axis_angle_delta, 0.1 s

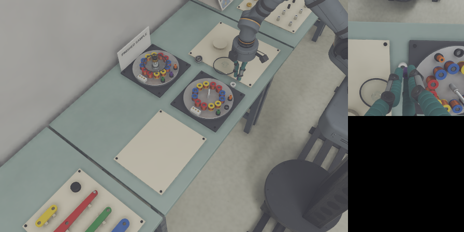R 528 38 947, -1 -1 -100, -70 72 0, 11. Base. Camera 176 924 2035, 35 -42 -84, -79 -61 -2

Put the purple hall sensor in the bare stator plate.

position: -1.1 5.1 0.0; rotation: 0.77 0.58 0.25 0.3; gripper: 0.7
